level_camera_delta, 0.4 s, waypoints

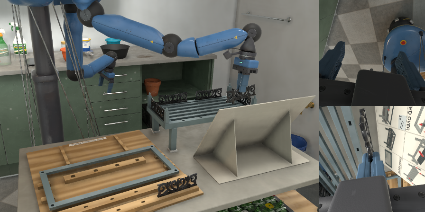R 340 389 1188, -9 99 -10, 41 -6 -91, 6. L -359 660 1990, -25 97 5, 67 21 -71, 94. Base. Camera 1492, 1 37 93, 100 -2 0

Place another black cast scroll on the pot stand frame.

R483554532501504513494 L500500500 B500500500
